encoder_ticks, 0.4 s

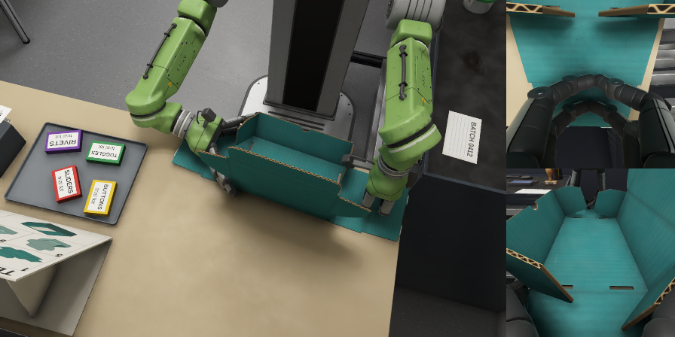R joints 11 1 44 29 110 -111 16, 522 -37 28, 9 96 -26, 100 -8 6, 126, tips 19 -95 132, 18 103 128, -18 86 140, -18 -84 141. L joints 3 -3 64 37 38 -121 33, 540 238 14, 1 6 -100, -100 8 0, 0, tips 18 10 142, 18 -2 142, -18 -6 143, -18 5 143. Torso joints 706. Base. Camera 965 71 841, -45 -11 -88, -27 96 2
2169,2058,2547,2381,3300,790,2227,126,19,-95,132,18,103,128,-18,86,140,-18,-84,141,2088,2013,2778,2471,2484,670,2421,0,18,10,142,18,-2,142,-18,-6,143,-18,5,143,706,0,0,2048

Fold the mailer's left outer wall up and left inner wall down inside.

2158,2071,2539,2375,3294,797,2225,126,19,-91,135,18,93,135,-18,78,143,-18,-76,144,2083,2020,2747,2473,2454,707,2414,0,18,0,140,18,5,139,-18,6,137,-18,-6,137,705,0,0,2048
